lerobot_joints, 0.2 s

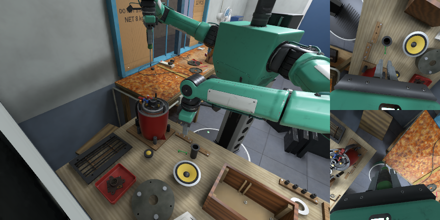R joints 115 57 -88 110 111 -107 -109, 499 -296 401, 0 0 -100, -26 -97 0, 29. L joints 94 42 -101 111 -90 81 16, 536 168 154, 0 0 -100, 80 60 0, 13. Torso joints 601. Base. Camera 837 516 602, -39 -69 -61, -88 46 4
{"right_j1.pos": 115.1, "right_j2.pos": 57.2, "right_j3.pos": -88.2, "right_j4.pos": 109.8, "right_j5.pos": 110.9, "right_j6.pos": -106.7, "right_j7.pos": -109.4, "right_grip.pos": 26, "left_j1.pos": 94.4, "left_j2.pos": 41.8, "left_j3.pos": -101.1, "left_j4.pos": 110.8, "left_j5.pos": -89.8, "left_j6.pos": 81.2, "left_j7.pos": 15.6, "left_grip.pos": 12, "t1.pos": 600.6, "forward.pos": 0.0, "left.pos": 0.0, "turn_left.pos": 0.0}

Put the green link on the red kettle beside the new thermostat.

{"right_j1.pos": 114.9, "right_j2.pos": 57.3, "right_j3.pos": -88.2, "right_j4.pos": 109.9, "right_j5.pos": 110.9, "right_j6.pos": -106.6, "right_j7.pos": -109.3, "right_grip.pos": 0, "left_j1.pos": 89.9, "left_j2.pos": 41.9, "left_j3.pos": -103.7, "left_j4.pos": 110.4, "left_j5.pos": -95.4, "left_j6.pos": 77.1, "left_j7.pos": 18.8, "left_grip.pos": 12, "t1.pos": 601.7, "forward.pos": 0.0, "left.pos": 0.0, "turn_left.pos": 0.0}
